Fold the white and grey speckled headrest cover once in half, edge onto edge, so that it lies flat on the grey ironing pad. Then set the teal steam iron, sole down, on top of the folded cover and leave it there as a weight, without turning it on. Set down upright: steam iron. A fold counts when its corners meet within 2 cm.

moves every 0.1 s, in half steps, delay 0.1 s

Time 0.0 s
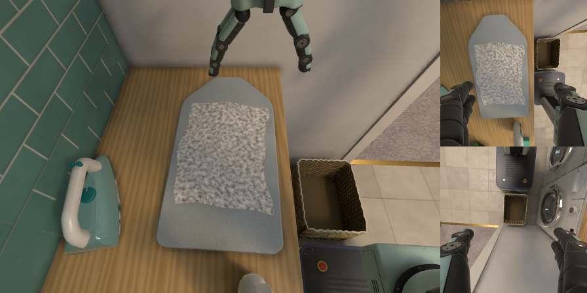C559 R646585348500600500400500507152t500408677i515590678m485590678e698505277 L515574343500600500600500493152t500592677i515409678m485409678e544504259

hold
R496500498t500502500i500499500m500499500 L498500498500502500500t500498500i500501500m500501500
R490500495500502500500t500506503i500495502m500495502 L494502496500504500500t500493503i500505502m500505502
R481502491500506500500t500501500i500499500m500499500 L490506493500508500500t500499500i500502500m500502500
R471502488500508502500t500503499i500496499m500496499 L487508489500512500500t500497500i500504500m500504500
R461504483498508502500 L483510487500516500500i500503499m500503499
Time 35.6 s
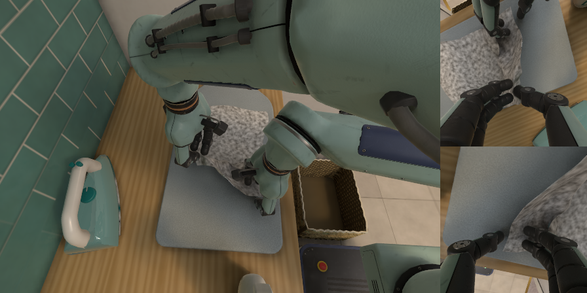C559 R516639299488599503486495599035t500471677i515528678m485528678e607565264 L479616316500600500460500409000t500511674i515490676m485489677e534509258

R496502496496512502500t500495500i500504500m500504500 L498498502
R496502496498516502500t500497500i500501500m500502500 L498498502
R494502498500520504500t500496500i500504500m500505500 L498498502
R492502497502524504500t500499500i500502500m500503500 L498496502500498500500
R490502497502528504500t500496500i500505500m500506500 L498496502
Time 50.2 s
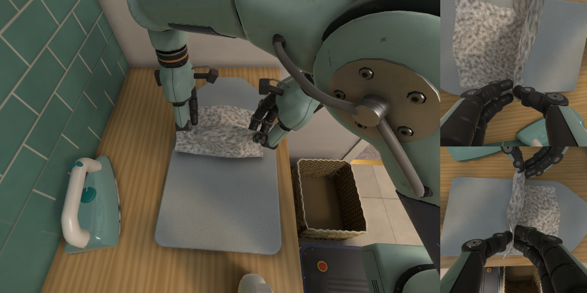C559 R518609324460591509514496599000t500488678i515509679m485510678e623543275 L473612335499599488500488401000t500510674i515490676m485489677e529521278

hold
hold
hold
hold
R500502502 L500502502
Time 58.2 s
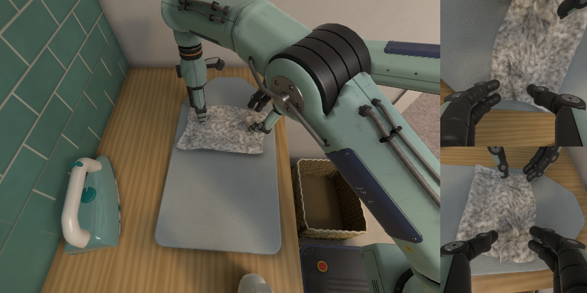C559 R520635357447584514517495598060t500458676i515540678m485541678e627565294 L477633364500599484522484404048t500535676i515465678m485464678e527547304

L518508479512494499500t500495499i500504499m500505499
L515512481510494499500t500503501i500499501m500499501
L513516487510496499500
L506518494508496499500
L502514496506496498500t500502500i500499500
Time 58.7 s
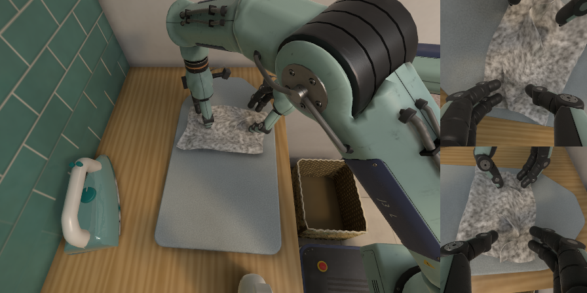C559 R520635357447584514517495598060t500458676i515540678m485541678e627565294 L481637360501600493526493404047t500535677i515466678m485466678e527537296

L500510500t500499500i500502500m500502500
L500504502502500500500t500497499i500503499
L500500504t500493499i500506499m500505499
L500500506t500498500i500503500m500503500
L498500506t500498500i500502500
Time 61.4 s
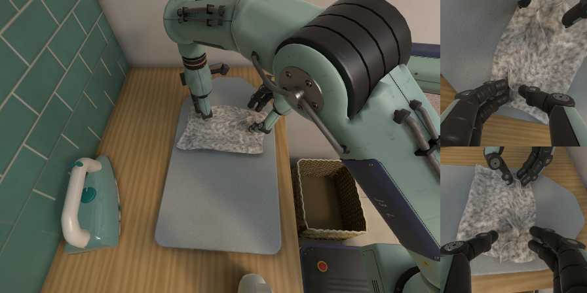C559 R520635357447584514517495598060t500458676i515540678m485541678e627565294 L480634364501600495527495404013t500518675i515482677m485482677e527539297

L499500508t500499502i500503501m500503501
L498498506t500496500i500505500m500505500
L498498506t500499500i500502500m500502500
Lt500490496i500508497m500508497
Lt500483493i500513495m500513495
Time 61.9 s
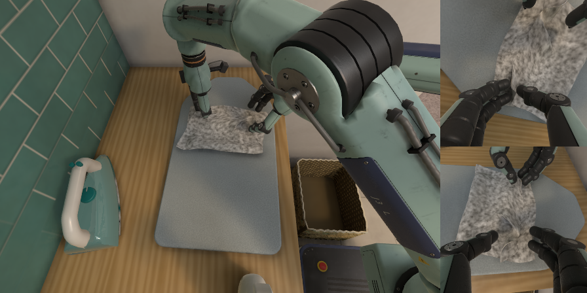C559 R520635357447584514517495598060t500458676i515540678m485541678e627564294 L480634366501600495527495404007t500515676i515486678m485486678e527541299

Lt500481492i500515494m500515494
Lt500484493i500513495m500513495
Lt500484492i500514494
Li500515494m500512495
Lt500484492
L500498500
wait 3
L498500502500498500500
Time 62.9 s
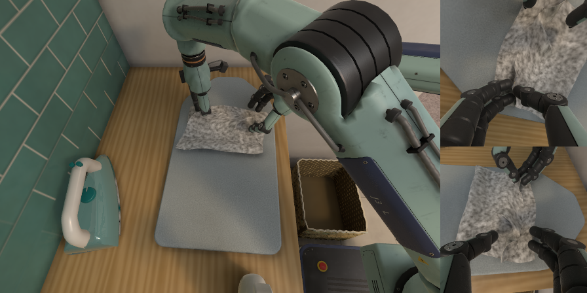C559 R520635357447584514517495598060t500458676i515540678m485541678e627565294 L479634366501600495527495404000t500510674i515489677m485492676e527541299

L496498504
L494498506502496500500
L491498507502494500500
L487498511502492500500
L485498515502490502500
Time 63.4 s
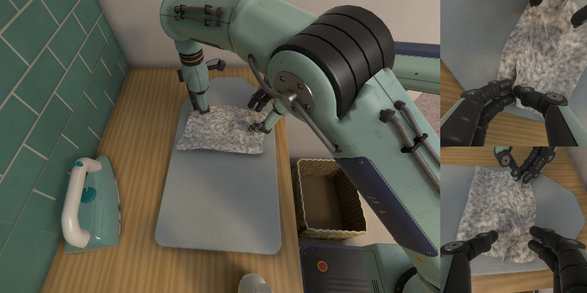C559 R520635357447584514517495598060t500458676i515540678m485541678e627564294 L477634367501600496532496405000t500510674i515489677m485492676e526543300

L485500515502490502500
L485502515502490500500
L483502515502490500500
L485504513502490502500
L485504513504490502500
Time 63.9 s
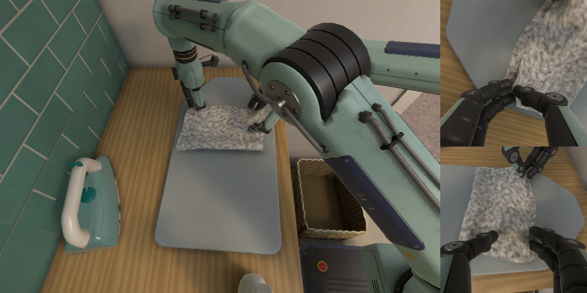C559 R520635357447584514517495598060t500458676i515540678m485541678e627564294 L473635371501600497540497408000t500510674i515489677m485492676e525549303

L485506513504490502500
L483508513502492500500
L485508513502492500500
L487508511502492500500
L491506507502492502500
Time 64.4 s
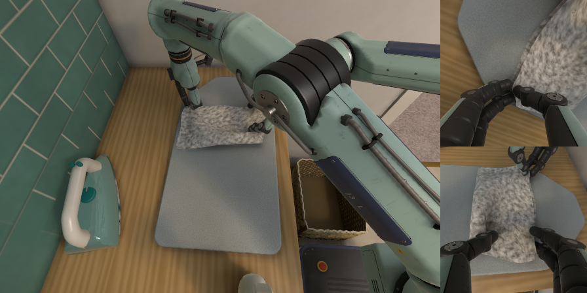C559 R520635357447584514517495598060t500458676i515540678m485541678e627564294 L469636375500600499547499412000t500510674i515489677m485492676e523556305

L494504506
L494502504
L496500502500498500500
hold
hold
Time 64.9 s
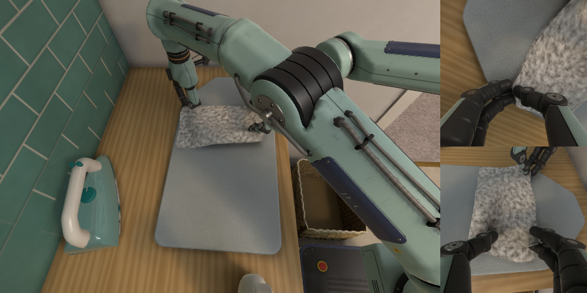C559 R520635357447584514517495598060t500458676i515540678m485541678e627565294 L468637376500600500550500413000t500510674i515489677m485492676e523558306

R502500504t500502500i500498500m500498500
R504500506t500505500i500495500m500495500
R505500508
R503498508t500505500i500494500m500495500
R501498508t500505500i500494500m500495500
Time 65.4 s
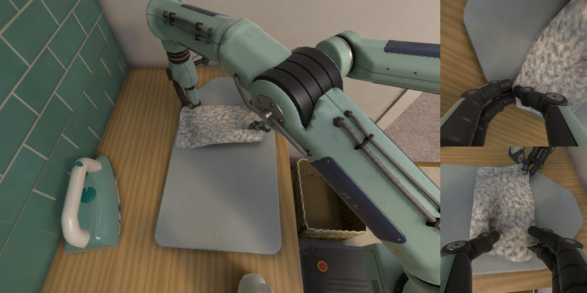C559 R521635358447584514517495598051t500463677i515536678m485536678e627566294 L468637375500600500550500413000t500510674i515489677m485492676e523558306

R501498508t500506500i500494500m500494500
R503498508t500505500i500494500m500495500
R503498510t500506500i500494500m500494500
R503500510t500505500i500494500m500495500
R501500508t500506500i500494500m500494500
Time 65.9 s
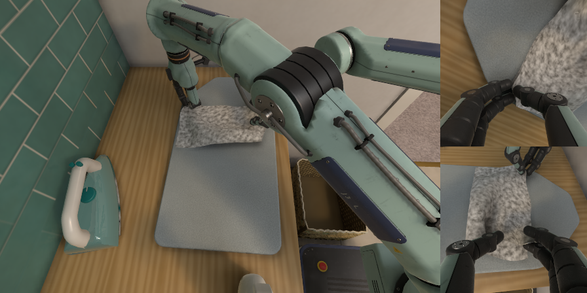C559 R521635361447584514517495598033t500471677i515527678m485528678e627569295 L468637375500600500550500413000t500510674i515489677m485492676e523558306

R501498508t500505500i500494500m500495500
R501498508t500506500i500493500m500494500
R501500508t500505500i500494500m500492500
R501498508t500505500i500494500m500495500
R501498508t500505500i500494500m500495500
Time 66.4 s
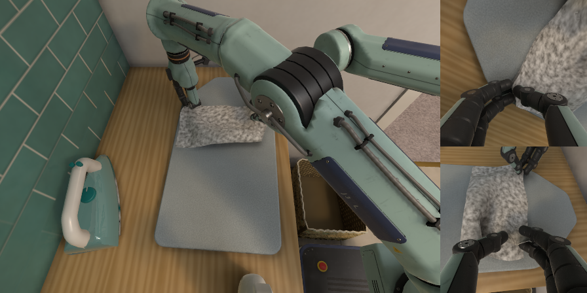C559 R521635363447584514517495598016t500479676i515518678m485519678e626573296 L468637376500600500550500413000t500510674i515489677m485492676e523558306

R502500506t500505500i500494500m500495500
Rt500505500i500494500m500495500
Rt500505500i500494500m500495500
R500498500t500505500i500494500m500495500
Rt500505500i500494500m500495500
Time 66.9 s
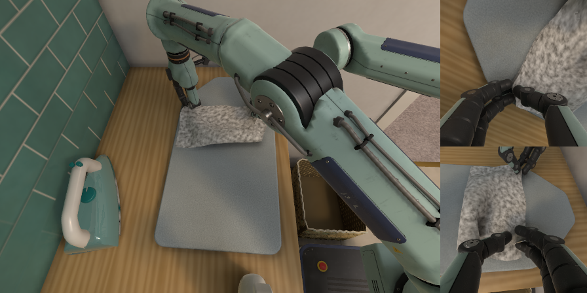C559 R522635364447584514517495598001t500487676i515509679m485512678e625575296 L468637375500600500550500413000t500510674i515489677m485492676e523558306

Rt500505500i500494499m500495500
Rt500505500i500495499m500494500
Rt500505500m500494500
Rt500503500i500499500m500497500
Rt500510496i500492497m500491496
Rt500519490i500485493m500484492
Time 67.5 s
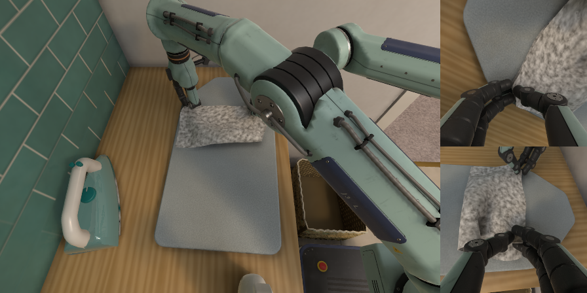C559 R522635364447584514517495598000t500491678i515505679m485508680e625575296 L468637375500600500550500413000t500510674i515489677m485492676e523558306

Rt500524487i500481491m500480490
hold
hold
hold
hold
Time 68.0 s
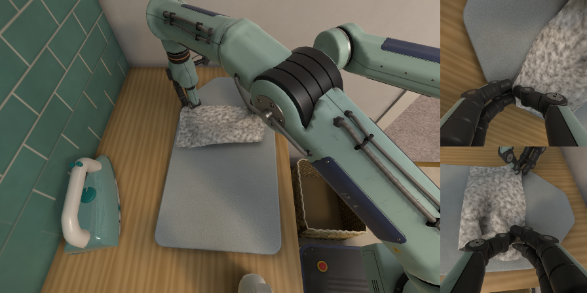C559 R522635364447584514517495598000t500494677i515502678m485507679e625575296 L468637375500600500550500413000t500510674i515489677m485492676e523558306

hold
hold
hold
hold
hold
hold
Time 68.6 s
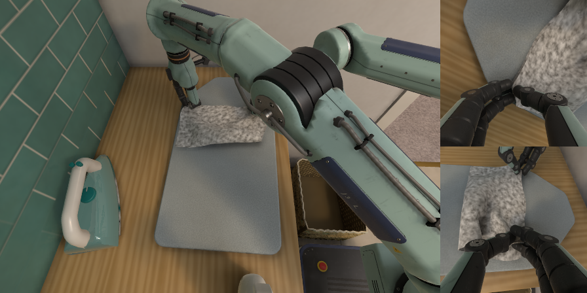C559 R522635364447584514517495598000t500494676i515502678m485506678e625575296 L468637375500600500550500413000t500510674i515489677m485492676e523558306

hold
hold
hold
hold
hold
hold
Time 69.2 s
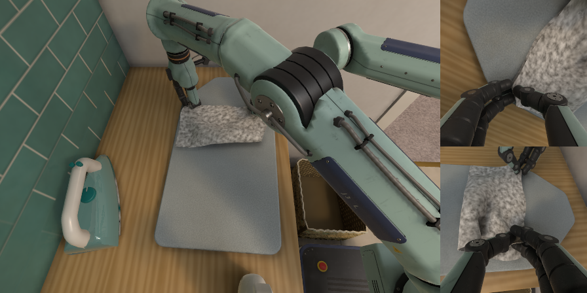C559 R522635364447584514517495598000t500494676i515502678m485505678e625575296 L468637376500600500550500413000t500510674i515489677m485492676e523558306

hold
hold
hold
hold
hold
hold
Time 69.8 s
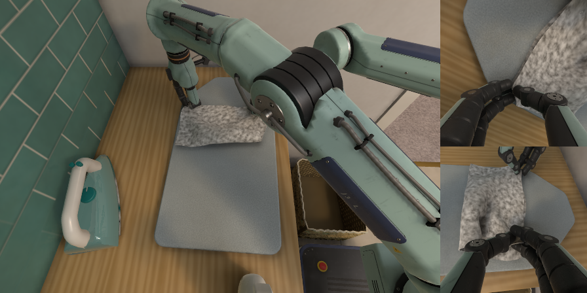C559 R522635364447584514517495598000t500494676i515502678m485505678e625575296 L468637375500600500550500413000t500510674i515489677m485492676e523558306

hold
hold
hold
hold
hold
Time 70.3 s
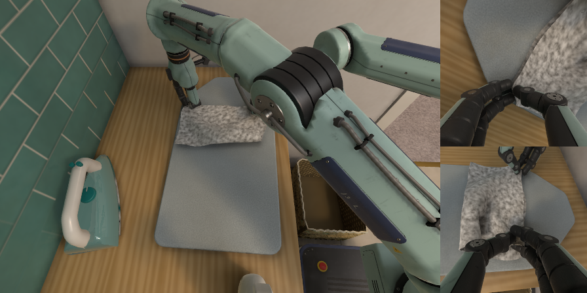C559 R522635364447584514517495598000t500494676i515502678m485504678e625575296 L468637375500600500550500413000t500510674i515489677m485492676e523558306

Lt500484492
hold
hold
hold
hold
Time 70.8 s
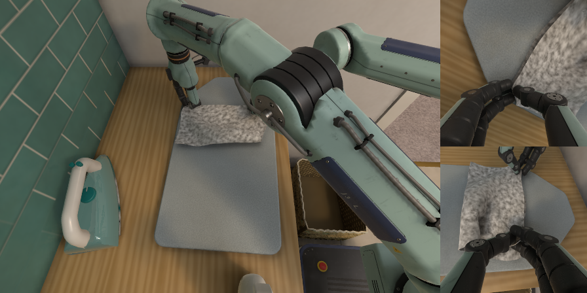C559 R521635364447584514517495598000t500494676i515502678m485504677e625575296 L468637375500600500550500413000t500510674i515489677m485492676e523558306

hold
hold
hold
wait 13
R502500498
R504500498 L502500498
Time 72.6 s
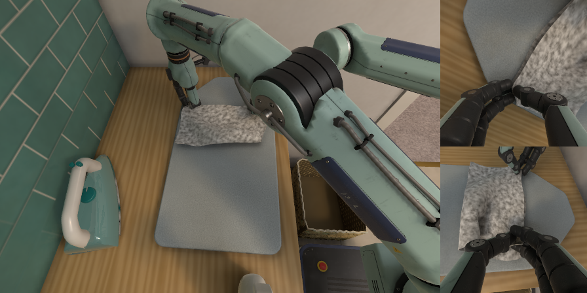C559 R521635364447584514517495598000t500495676i515502678m485503677e625575296 L468637375500600500550500413000t500510674i515489677m485492676e523558306

R506498496 L506500498498500500500
R508498495 L508498499496498498500
R511500493 L508498497496498498500
R513500493 L506500494496498498500
R513500491 L508498495496498498500
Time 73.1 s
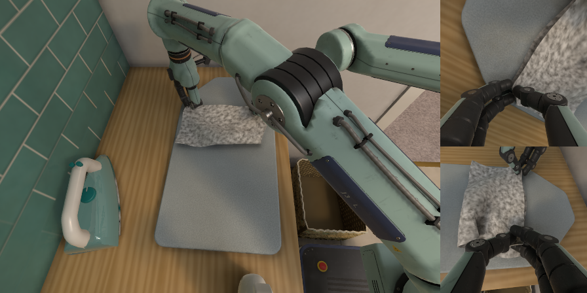C559 R523635363447584514517495598000t500495676i515502678m485503677e628567296 L469637375501600497551497414000t500510674i515489677m485492676e523559307

R513498491 L510500497496498498500
R513500491 L510500497496498498500
R515500491 L510500497496498498500i500515494
R513500491 L508498497496500498500
R509500493 L506500498496500498500
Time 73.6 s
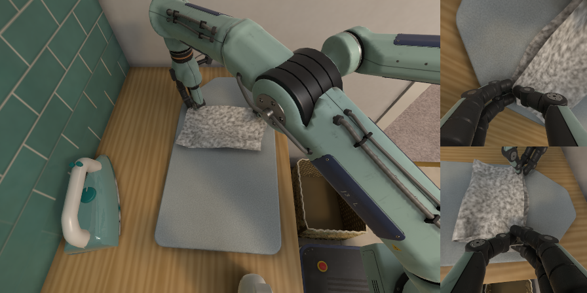C559 R526635361447584514517495598000t500495676i515502678m485503677e632560297 L472637374504600494553493415000t500510674i515490677m485492676e524560308

R506500494 L504500498m500512495
L504502498498498500500
R504498498 Lt500483492
hold
hold
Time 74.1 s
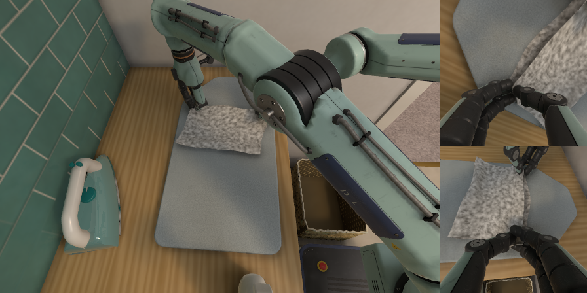C559 R527635360447584514517495598000t500495676i515502678m485503677e633558297 L473637373504600492553491416000t500509674i515490677m485493676e524561309

hold
Li500515493
Rt500518490i500487493m500487494 Lt500485493i500513494m500510495
Rt500506495i500498497m500498497 Lt500495497i500505497m500502498
Rt500492499i500511499m500509500 Lt500505501i500497500m500494501
Rt500487501i500512500m500513501 Lt500509502i500493501m500491502
Rt500486502i500513502m500514502 Lt500509503i500493502m500491502
Lm500494501
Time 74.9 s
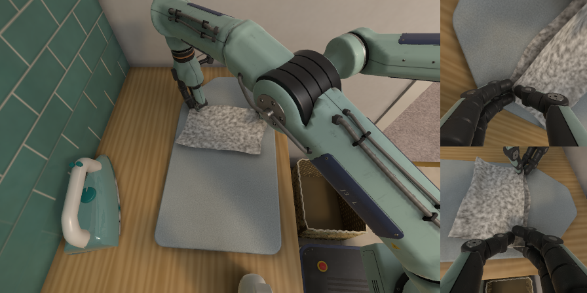C559 R527635360447584514517495598004t500486676i515511677m485513678e633558297 L473637373504600492553491416007t500515676i515486677m485486677e524561309

Rt500497500m500503500 Lt500502500m500498500
Rt500501500
Rt500498500i500504500m500502500 L500498502t500501500i500498500m500499500
R502500502 L495498508504500502500
R502500504t500497500m500503500 L493498512506500502500t500503500i500497499m500497500
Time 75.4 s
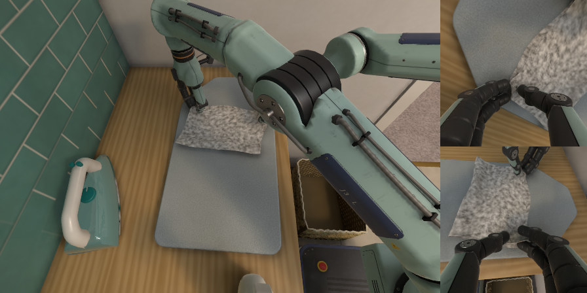C559 R527635360447584514517495598016t500480677i515518678m485519678e633558297 L473637374504600493553491416015t500519677i515482678m485482678e524561309

R502500504t500496500i500504500m500504500 L493496512506500502500i500498500
R504500502t500497500i500503500m500502500 L495498510506500504500t500503500i500498500m500497500
R506502502t500495500i500505500m500505500 L493496512506500504500i500498500m500497500
R506500502t500498500i500502500m500502500 L495494512506500504500t500503500i500497500m500497500
R506500504t500496500i500505500m500505500 L495498512506500502500t500503500i500497500m500497500
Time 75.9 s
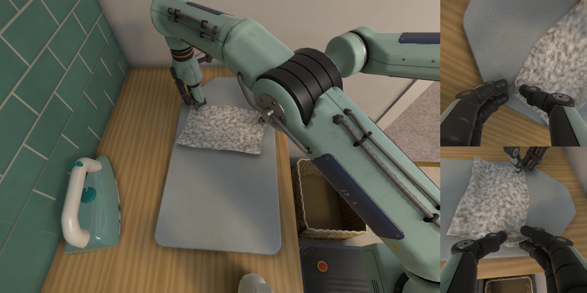C559 R528635361447584514517495598027t500474677i515524678m485524678e633558297 L471637377501600498553497415021t500523677i515479678m485478678e524560308

R508500505t500498500i500502500m500502500 L495498510506500502500t500503500i500497500
R510500503t500495500i500505500m500505500 L493498510506500504500t500503500i500497500m500497500
R510498501t500498500i500502500m500502500 L493496510506500504500i500497500
R510498503t500495500i500505500m500505500 L493498510506500502500t500503500i500497500m500497500
R510500503t500493500i500507500m500507500 L493498508506500502500
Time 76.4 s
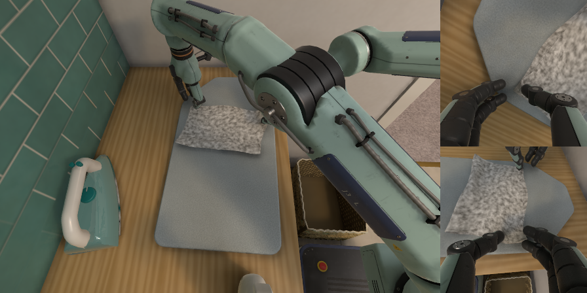C559 R530635362447584514517495598036t500470677i515528679m485528678e635557298 L469636380498600502553503415030t500527677i515475678m485475678e524559307

Rt500493500i500507500m500507500
L500498502
hold
hold
hold
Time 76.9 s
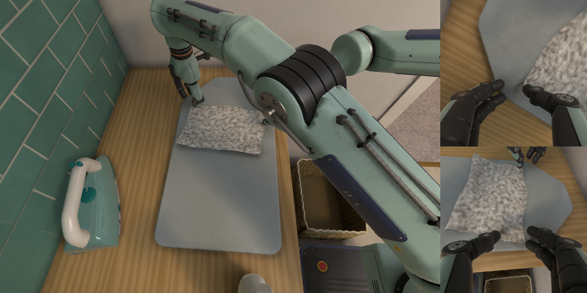C559 R531635362447584514517495598050t500463677i515536679m485536678e636556298 L468636381497600504553505416033t500529677i515473678m485473678e524558307

R504494498t500499500i500501500m500501500 Lt500501500i500499500m500499500
R508486497 L498500502i500498500
R516478495500500498500t500496500i500504500m500504500 L498498504m500499500
R523472490t500499500i500501500m500501500 L498496506t500501500m500499500
R531466484498500496500t500496500i500504500m500504500 L498492506502500502500m500499500
